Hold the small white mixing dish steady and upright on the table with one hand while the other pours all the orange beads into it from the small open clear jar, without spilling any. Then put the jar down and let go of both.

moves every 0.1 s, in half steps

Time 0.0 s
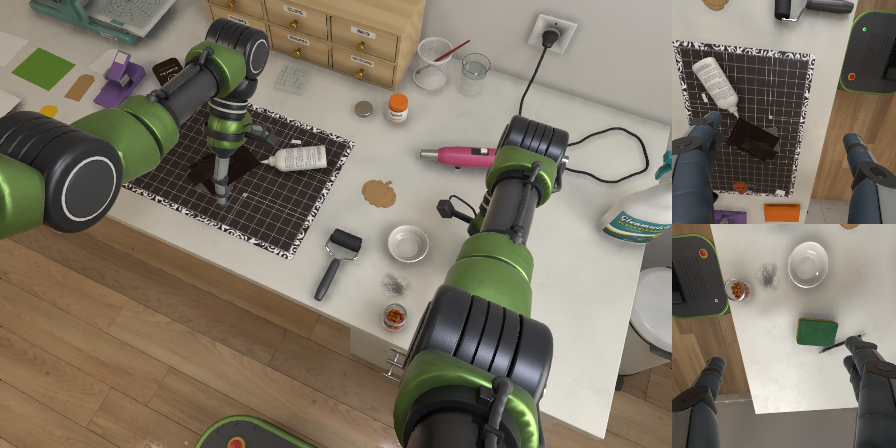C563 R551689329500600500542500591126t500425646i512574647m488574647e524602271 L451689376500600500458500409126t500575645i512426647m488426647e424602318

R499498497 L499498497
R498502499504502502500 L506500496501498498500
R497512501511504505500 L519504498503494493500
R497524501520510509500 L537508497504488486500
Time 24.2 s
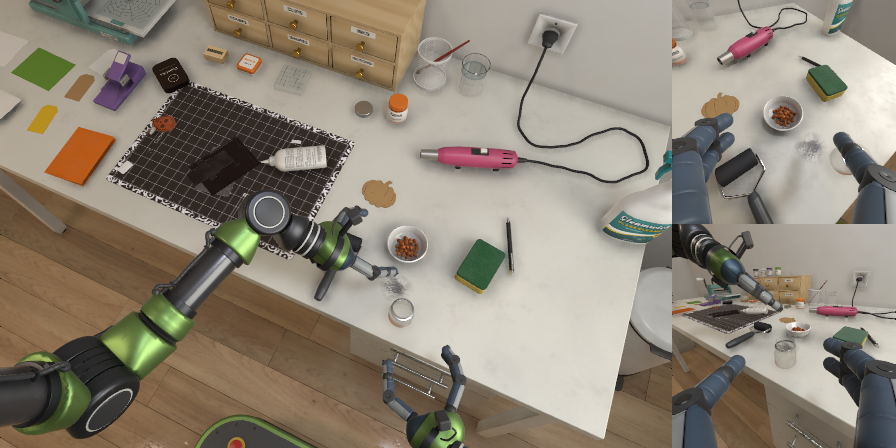C563 R529714292484515598598493517086t500448645i512551647m488551647e484671205 L511709346567566534545500411109t500564645i512438646m488438646e411669276

hold
hold
hold
hold
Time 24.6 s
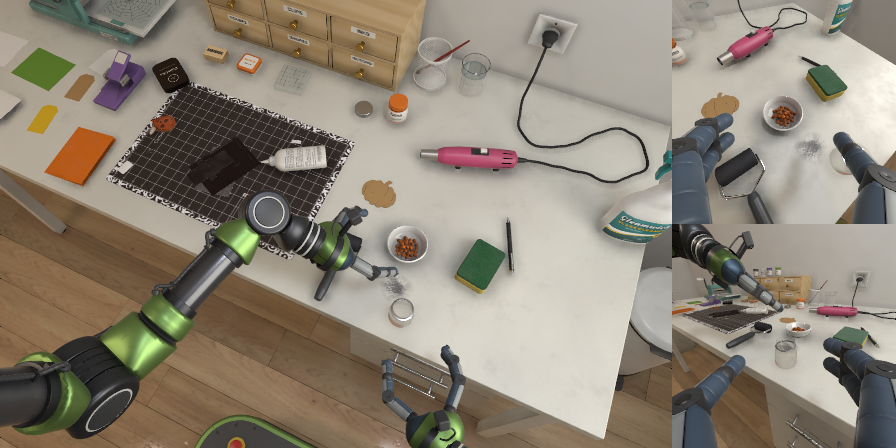C563 R528714292484515598598493517086t500448645i512551647m488551647e483671205 L511709346567566534545500411109t500564645i512438646m488438646e411669276

hold
hold
hold
hold
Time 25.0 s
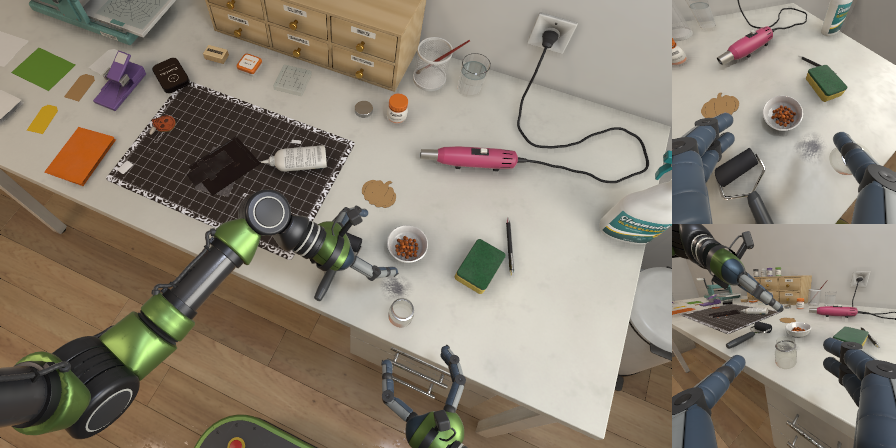C563 R528714292484515598598493517086t500448645i512551647m488551647e483671205 L511709346567566534545500411109t500564645i512438646m488438646e411669276

done
